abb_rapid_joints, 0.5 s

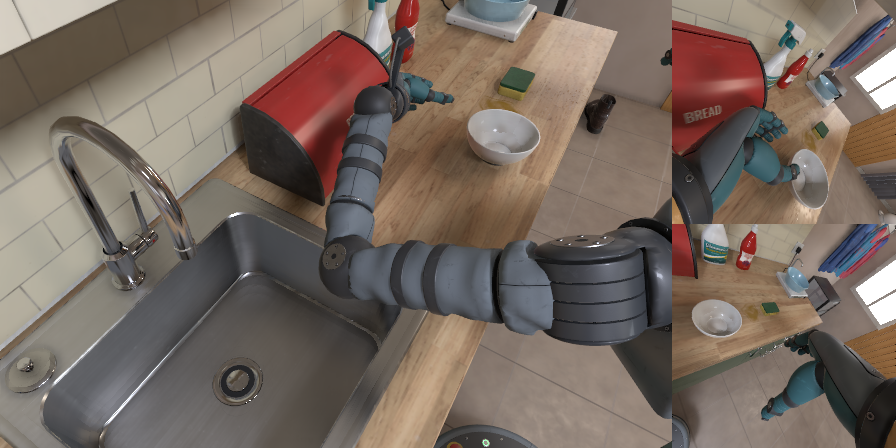R joints 122 66 -83 125 -92 99 -113, 385 -219 1192, 0 0 -100, 98 -18 0, 96, tips 15 -12 123, 21 106 124, 4 106 125, -13 107 122, -28 104 102. L joints 47 44 -35 91 79 -47 67, 575 108 1087, 12 -93 -35, -95 -21 23, 52, tips 15 -13 124, 21 -80 126, 4 -80 125, -12 -81 122, -27 -83 109. Torso joints 777. Camera -115 477 1582, 63 -17 -76, -24 -97 2
T_ROB_R: MoveAbsJ [122.4,66.4,-82.9,125.4,-92.5,98.6,-113.2], vmax, fine, tool0;
T_ROB_R: g_MoveTo 96.0;
T_ROB_R: Set_thumb [14.9,-12.0,123.1];
T_ROB_R: Set_index [21.1,105.6,124.2];
T_ROB_R: Set_middle [3.9,106.3,125.3];
T_ROB_R: Set_ring [-12.5,106.7,121.6];
T_ROB_R: Set_little [-28.2,104.3,102.2];
T_ROB_L: MoveAbsJ [46.9,44.2,-35.0,91.1,78.9,-46.6,67.4], vmax, fine, tool0;
T_ROB_L: g_MoveTo 52.1;
T_ROB_L: Set_thumb [14.7,-13.1,124.4];
T_ROB_L: Set_index [20.8,-80.0,125.5];
T_ROB_L: Set_middle [4.2,-80.3,125.3];
T_ROB_L: Set_ring [-12.2,-80.9,121.5];
T_ROB_L: Set_little [-27.4,-82.7,109.4];
Set_torso [776.9];

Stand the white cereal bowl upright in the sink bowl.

T_ROB_R: MoveAbsJ [122.5,66.5,-82.9,125.5,-92.4,98.6,-113.2], vmax, fine, tool0;
T_ROB_L: MoveAbsJ [57.0,21.9,-35.5,75.3,50.8,-68.4,82.1], vmax, fine, tool0;
T_ROB_L: g_MoveTo 51.6;
T_ROB_L: Set_thumb [14.7,-13.0,124.3];
T_ROB_L: Set_index [20.8,-80.2,125.6];
T_ROB_L: Set_middle [4.2,-79.8,125.2];
T_ROB_L: Set_ring [-12.3,-80.7,121.5];
T_ROB_L: Set_little [-27.3,-83.0,109.4];
